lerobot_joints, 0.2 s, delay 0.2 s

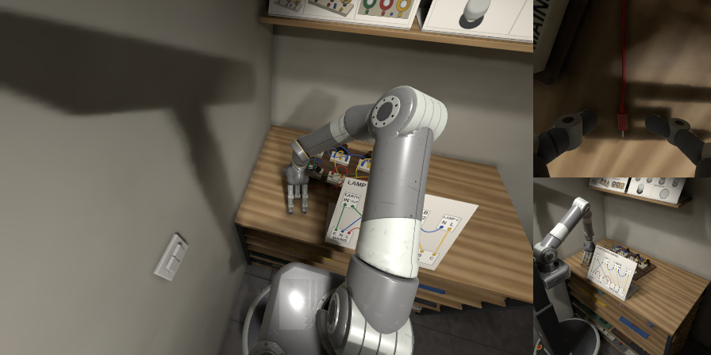R joints 2 53 28 103 -50 39 -159, 556 200 21, -1 3 -100, -94 -34 0, 56, tips 0 -41 166, 30 125 157, 0 38 166, -30 125 157. Torso joints 837. Base. Head 16 55. Camera 10 176 875, 55 16 -82, 27 -96 0
{"j1.pos": 1.6, "j2.pos": 53.3, "j3.pos": 28.4, "j4.pos": 103.5, "j5.pos": -49.6, "j6.pos": 38.9, "j7.pos": -158.9, "grip.pos": 36, "thumb_x.pos": 0.0, "thumb_y.pos": -41.3, "thumb_z.pos": 165.7, "index_x.pos": 30.3, "index_y.pos": 124.7, "index_z.pos": 156.8, "middle_x.pos": 0.0, "middle_y.pos": 37.6, "middle_z.pos": 166.2, "ring_x.pos": -30.3, "ring_y.pos": 124.9, "ring_z.pos": 156.8, "t1.pos": 836.8, "forward.pos": 0.0, "left.pos": 0.0, "turn_left.pos": 0.0, "pan.pos": 15.8, "tilt.pos": 55.1}

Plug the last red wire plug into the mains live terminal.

{"j1.pos": 0.9, "j2.pos": 55.2, "j3.pos": 27.4, "j4.pos": 102.9, "j5.pos": -50.4, "j6.pos": 37.2, "j7.pos": -157.8, "grip.pos": 19, "thumb_x.pos": 0.0, "thumb_y.pos": -31.1, "thumb_z.pos": 157.9, "index_x.pos": 30.3, "index_y.pos": 124.9, "index_z.pos": 156.5, "middle_x.pos": 0.0, "middle_y.pos": 19.6, "middle_z.pos": 160.5, "ring_x.pos": -30.3, "ring_y.pos": 124.9, "ring_z.pos": 157.0, "t1.pos": 836.8, "forward.pos": 0.0, "left.pos": 0.0, "turn_left.pos": 0.0, "pan.pos": 15.7, "tilt.pos": 55.1}
